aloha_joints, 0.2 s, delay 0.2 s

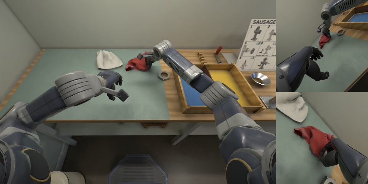R joints 14 65 -65 55 44 -59 21, 682 -67 892, 0 0 -100, 96 28 0, 0, tips 16 41 122, 17 56 124, 7 45 63, -10 43 56, -22 42 51. L joints 42 61 -73 134 37 -99 53, 401 95 1021, 14 -4 -99, -96 26 -14, 60, tips 15 -9 124, 21 -84 125, 4 -84 125, -12 -85 121, -28 -87 109. Torso joints 580. Base. Head 0 55. Camera 106 0 1430, 57 0 -82, 0 -100 0
[0.741, 1.063, -1.266, 2.345, 0.638, -1.728, 0.931, 0.62, 0.015, -0.009, 0.124, 0.021, -0.084, 0.125, 0.004, -0.084, 0.125, -0.012, -0.085, 0.121, -0.028, -0.087, 0.109, 0.253, 1.142, -1.142, 0.966, 0.765, -1.030, 0.360, 0.00, 0.016, 0.041, 0.122, 0.017, 0.056, 0.124, 0.007, 0.045, 0.063, -0.010, 0.043, 0.056, -0.022, 0.042, 0.051, 0.580, 0.000, 0.000, 0.000, 0.000, 0.958]

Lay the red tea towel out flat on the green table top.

[0.742, 1.062, -1.266, 2.345, 0.637, -1.728, 0.931, 0.62, 0.015, -0.009, 0.124, 0.021, -0.083, 0.125, 0.004, -0.083, 0.125, -0.012, -0.085, 0.121, -0.028, -0.087, 0.109, 0.261, 1.184, -1.116, 1.020, 0.777, -1.111, 0.373, 0.00, 0.019, 0.066, 0.110, 0.021, 0.030, 0.111, 0.007, 0.045, 0.063, -0.010, 0.043, 0.056, -0.021, 0.042, 0.051, 0.580, 0.000, 0.000, 0.000, -0.001, 0.959]
